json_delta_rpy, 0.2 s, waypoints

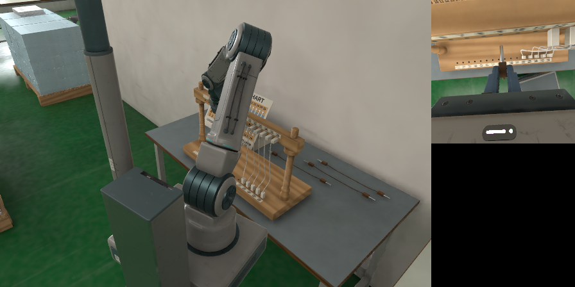R 532 262 336, 33 -8 -94, -25 -97 0, 13. Base. Camera -416 -369 977, 67 49 -55, 59 -81 0

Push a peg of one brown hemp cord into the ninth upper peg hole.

{"arm": {"position": {"x": -0.1, "y": 0.0, "z": 0.1}, "grip": 0.00}}
